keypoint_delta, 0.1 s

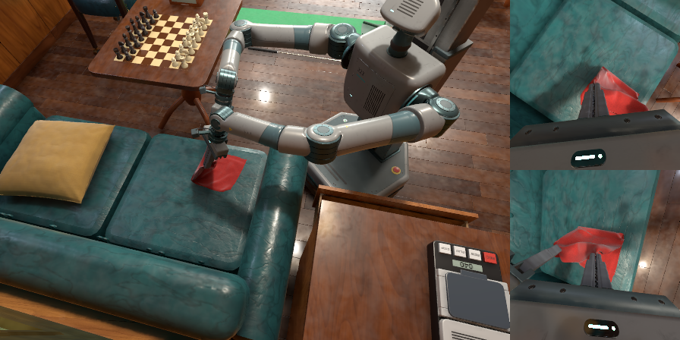R -211 986 719, -27 88 -40, 21 46 87, 2. L -239 986 590, -37 92 -13, -47 -6 88, 2. Camera 1604, -4 87 49, 100 5 0

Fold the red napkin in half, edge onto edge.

R458453511501502503499498495 L480462507480489499476490507
